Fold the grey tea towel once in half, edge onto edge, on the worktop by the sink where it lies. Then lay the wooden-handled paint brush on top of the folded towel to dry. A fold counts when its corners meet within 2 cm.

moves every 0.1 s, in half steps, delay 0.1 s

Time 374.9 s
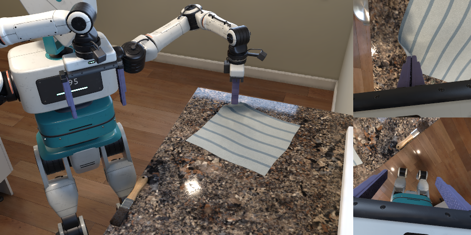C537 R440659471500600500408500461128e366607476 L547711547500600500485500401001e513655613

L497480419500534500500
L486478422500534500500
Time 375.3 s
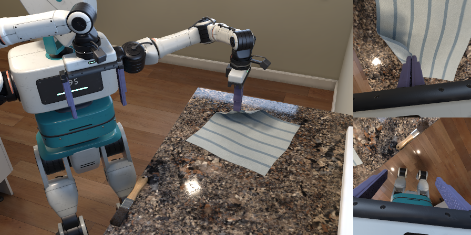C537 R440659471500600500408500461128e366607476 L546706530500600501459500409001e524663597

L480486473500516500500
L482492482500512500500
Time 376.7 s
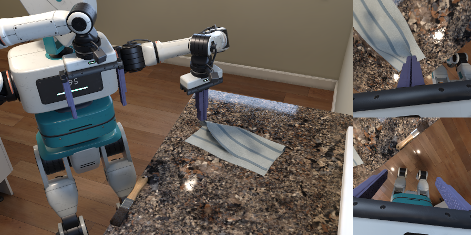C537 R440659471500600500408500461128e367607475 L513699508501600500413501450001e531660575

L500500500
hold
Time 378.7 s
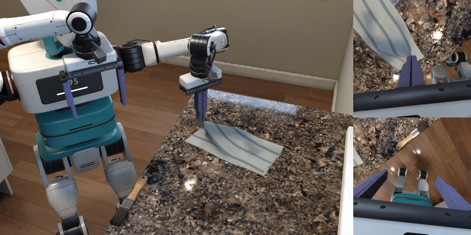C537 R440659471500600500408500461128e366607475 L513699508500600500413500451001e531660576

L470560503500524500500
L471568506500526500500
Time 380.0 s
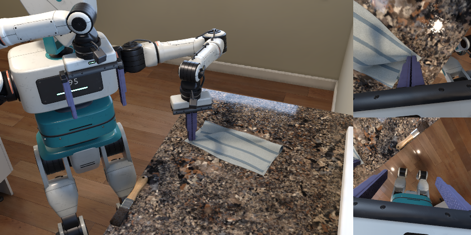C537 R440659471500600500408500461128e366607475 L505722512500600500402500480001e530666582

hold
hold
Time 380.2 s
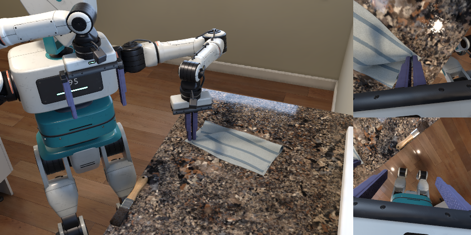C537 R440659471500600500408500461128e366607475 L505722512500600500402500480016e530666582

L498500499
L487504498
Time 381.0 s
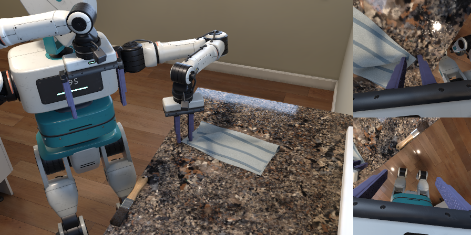C537 R440659471500600500408500461128e366607475 L498723510500600500402500480030e531665577

L478472494500502500507
L485448490499510502500e500476478
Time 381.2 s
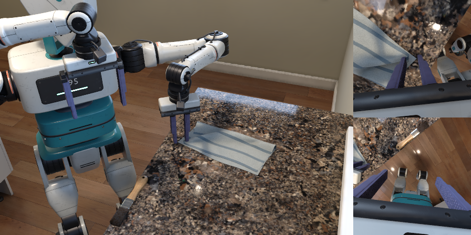C537 R440659471500600500408500461128e366607475 L495722510500600500402500480030e531665575

L487430481500520500513
L476442458500524500500
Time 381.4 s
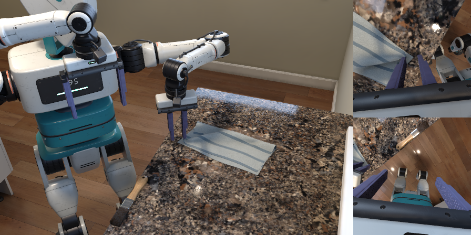C537 R440659471500600500408500461128e367607475 L493717509500600500401500483038e531662572

L463466434502522501505
L454480419502518501500
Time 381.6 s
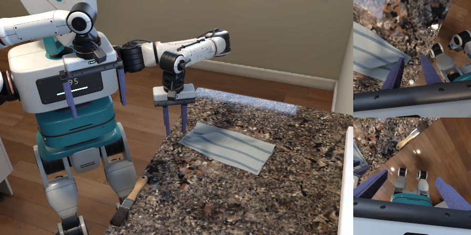C537 R440659471500600500408500461128e367607475 L491710505500600500400500492043e531659566

L453486413500518500505
L451490412497518501500
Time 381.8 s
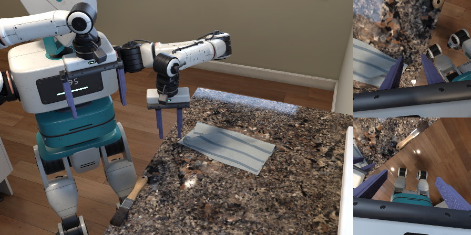C537 R440659471500600500408500461128e367607475 L486708496500600501400500499048e530656554

L450494410497516501503e466480404
L449498407498518499500e459480405
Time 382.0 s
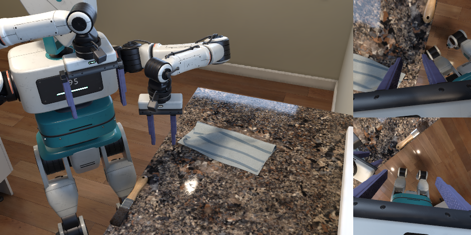C537 R440659471500600500408500461128e367607475 L480706486500600501400500506053e527654543

L447500406498520499500e452486409
L450506410497520501500e451496417
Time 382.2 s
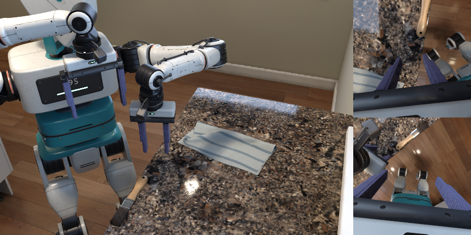C537 R440659471500600500408500461128e367607475 L475706476500600501401500513056e523651532

L453510413497520501500e449500425
L454516419497520501500e448504431
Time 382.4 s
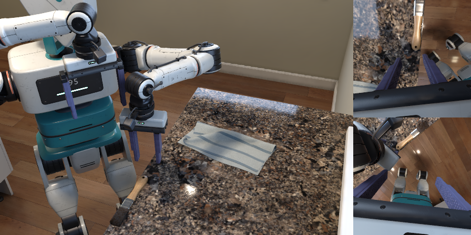C537 R440659471500600500408500461128e367607475 L469706466500600501402500520056e517651522

L459520423497518501500e448508438
L464524427498516499500e447510444
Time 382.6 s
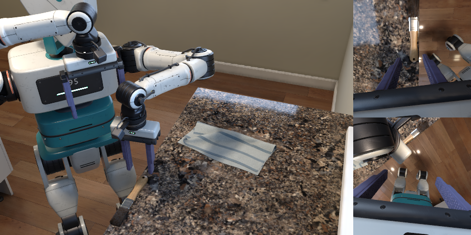C537 R440659471500600500408500461128e367607475 L464708457500600501404500528056e511651514

L466522435498514499500e450510452
L479514461497510501500e474506476
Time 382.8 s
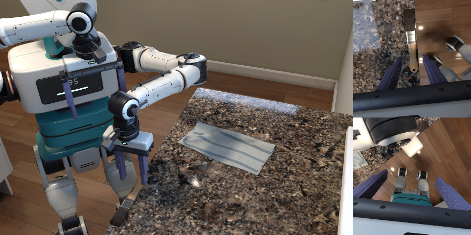C537 R440659471500600500408500461128e367607475 L460710449500600501406500534056e505652508

L495506487
hold
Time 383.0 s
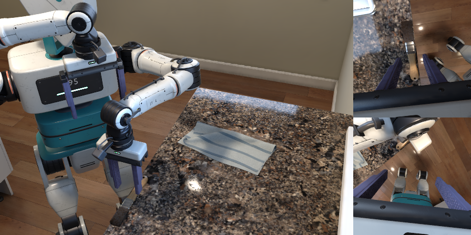C537 R440659471500600500408500461128e367607475 L457712445500600501407500538056e501653504

hold
L522490537499494502500
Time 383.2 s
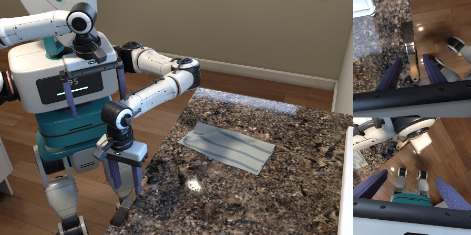C537 R440659471500600500408500461128e367607475 L457712444500600500407500538056e501653504

L546482575501488507500
L557480589502486510500
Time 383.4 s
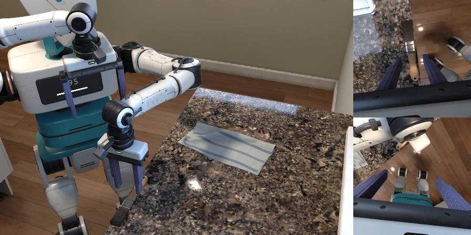C537 R440659471500600500408500461128e367607475 L459712447500600500407499536056e504653507

L555486590503486508500
L553490589503488508500e565504593
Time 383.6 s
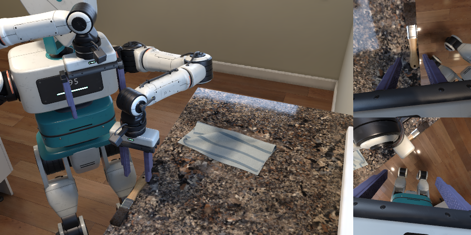C537 R440659471500600500408500461128e366607475 L465709457496600500405496531056e513653516

L556494591503488508500
L557496594505486509500
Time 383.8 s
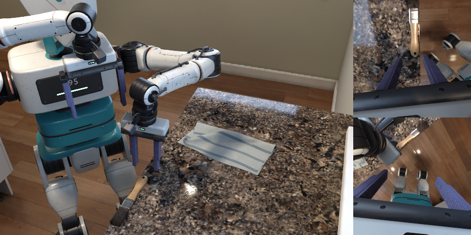C537 R440659471500600500408500461128e366607475 L470708467493600500404493527056e520654526

L554500592505486509500
L554502587506488507500
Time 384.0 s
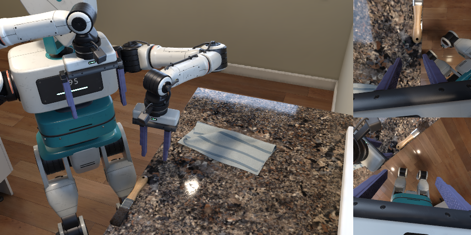C537 R440659471500600500408500461128e366607475 L477708477490599500403490522056e526656537

L553504585504490506500
L548506580504492506500
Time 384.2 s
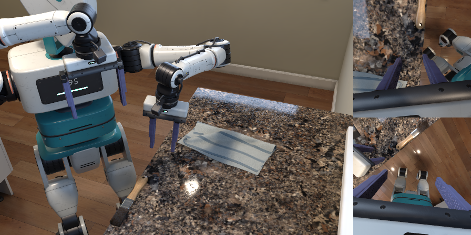C537 R440659471500600500408500461128e366607475 L482708486487599500402487517056e530658548

L544508574505492504500
L541512568505492504500
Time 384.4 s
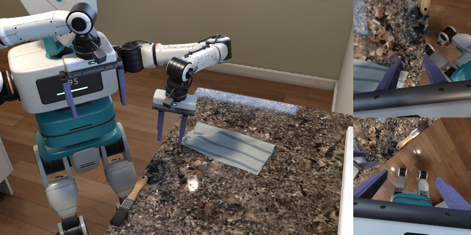C537 R440659471500600500408500461128e366607475 L488708495484599500402484514056e531661559

L535516561504492506500
L527526546502492505500
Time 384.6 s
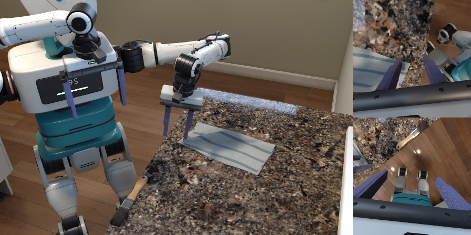C537 R440659471500600500408500461128e366607475 L492710502483598501402483511056e531663569

L518534528503492504500
L507538512
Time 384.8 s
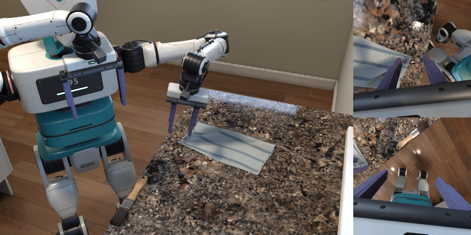C537 R440659471500600500408500461128e366607475 L495712508480598501402480508056e531665577

L499534502
L488522501
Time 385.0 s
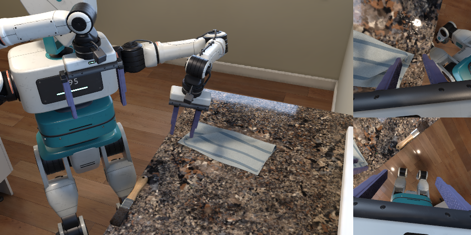C537 R440659471500600500408500461128e366607475 L496716509479598501402479505056e530666579

L481508502499500497500
L479500501498500495500
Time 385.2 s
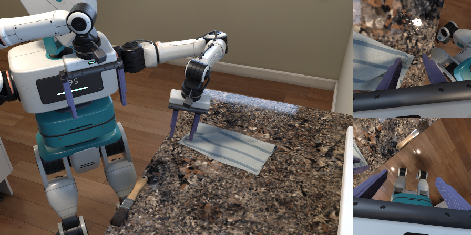C537 R440659471500600500408500461128e366607475 L495719509479598501402479505056e530666579

L482498500499500493500
L485502499500500491500
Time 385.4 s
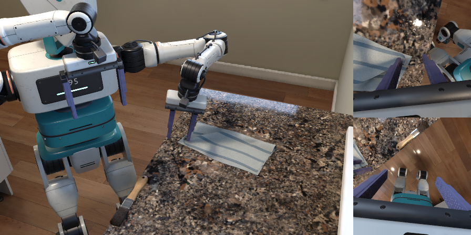C537 R440659471500600500408500461128e366607475 L493719510481598501402481506056e530666579

L485504499499500488500
L491502500
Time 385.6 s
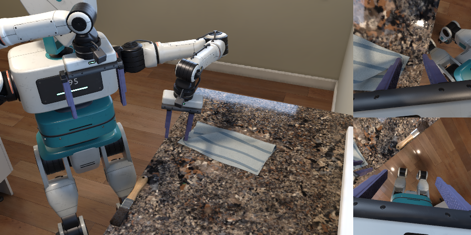C537 R440659471500600500408500461128e367607475 L491719510485599501401485506056e531666577

hold
hold
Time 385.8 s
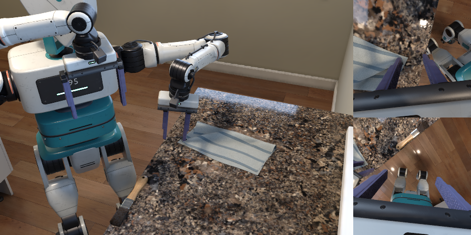C537 R440659471500600500408500461128e367607475 L490720510488599500401488506056e531666576

L491502500500500496500
L484504501500500491500e501492483
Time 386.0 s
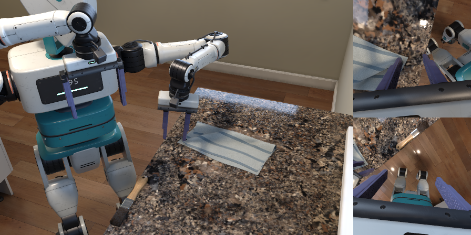C537 R440659471500600500408500461128e367607475 L490720510488599500401488506056e531666576

L484506501500500491500e500488480
L487510500500500491500
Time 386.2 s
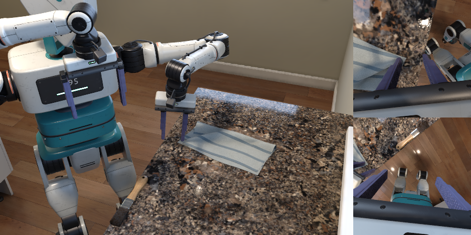C537 R440659471500600500408500461128e367607475 L488720510491600500401491506056e531665574

L489512499500500491500
L493514501500500491500
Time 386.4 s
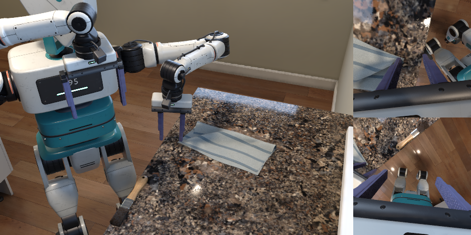C537 R440659471500600500408500461128e367607475 L487721510495600500400495506056e531664572

L496514500
L497514501499500497500
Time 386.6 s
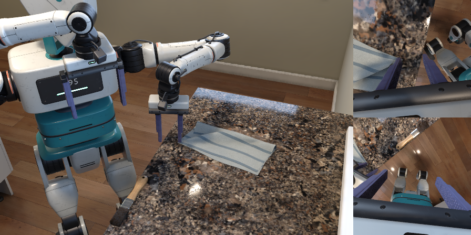C537 R440659471500600500408500461128e367607475 L486722510498600500400498506056e531664570

L500508500
hold
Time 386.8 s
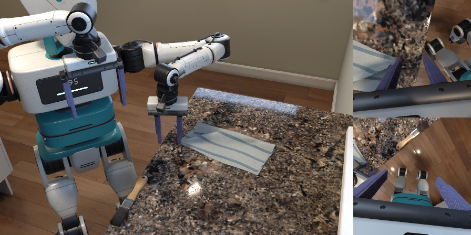C537 R440659471500600500408500461128e367607475 L486724510500600500400500506056e532664569

hold
hold
L497486501
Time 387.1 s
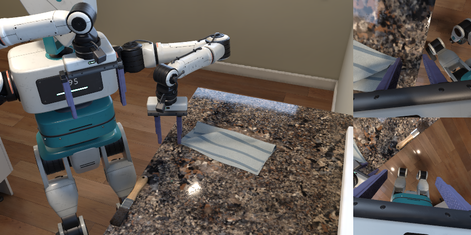C537 R440659471500600500408500461128e366607475 L486724510500600500400500506056e532664569

L497470501
L496462500
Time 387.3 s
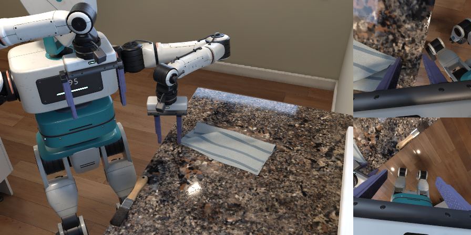C537 R440659471500600500408500461128e366607475 L485723510500600500400500506056e532664569

L496462500
L496476500
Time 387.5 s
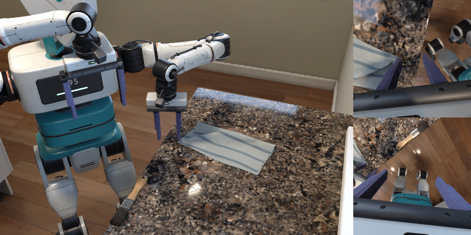C537 R440659471500600500408500461128e366607475 L485719510500600500400500506056e532663568

hold
L500500500
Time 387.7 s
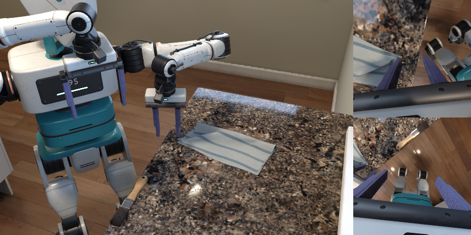C537 R440659471500600500408500461128e367607475 L485716510500600500400500506056e531662568

hold
L496498494
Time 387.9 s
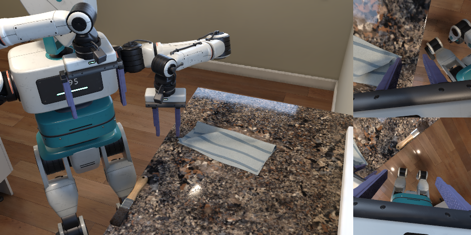C537 R440659471500600500408500461128e367607475 L485716510500600500400500506056e531662568

L484482464500504500500
L472466429500510500500
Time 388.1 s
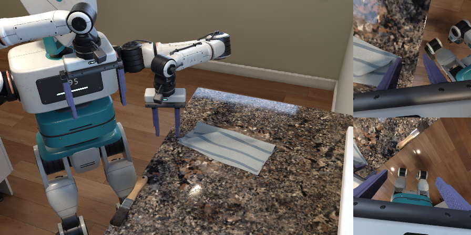C537 R440659471500600500408500461128e367607475 L484715509500600500400500506056e531662567

L465464410501514498500
L464470408500514500500e475468395
